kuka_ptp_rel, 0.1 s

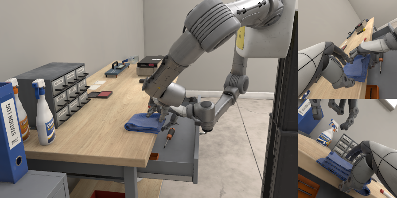R joints 2 -1 -60 74 -92 -59 104, 480 105 176, 74 1 -67, 67 1 74, 78, tips 11 4 134, 26 98 135, 7 98 136, -11 44 71. L joints 53 78 -93 113 -143 -12 -153, 451 210 261, 21 -37 -91, -44 79 -42, 49, tips 13 -18 134, 25 -83 136, 7 -83 135, -11 -44 71. Torso joints 924. Camera 282 1288 688, 18 -93 -32, -98 -18 -3

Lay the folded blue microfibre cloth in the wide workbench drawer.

R: PTP_REL {A1 0.24, A2 -0.10, A3 0.14, A4 -0.26, A5 0.08, A6 0.11, A7 0.07}
R: GRIP(78.1)
L: GRIP(49.3)
